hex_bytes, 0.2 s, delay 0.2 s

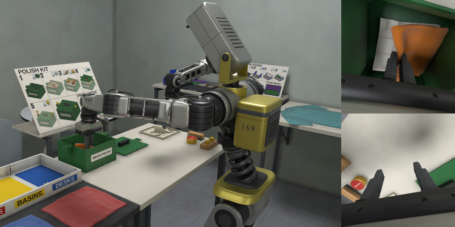R 21 462 1435, 0 100 0, -86 0 -51, 60. L -337 546 1334, -3 100 2, -56 0 -83, 7. Base. Camera 610, 1 27 96, 100 -4 0

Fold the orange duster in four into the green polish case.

8008008008008008007558087A7846800800800F01800800800
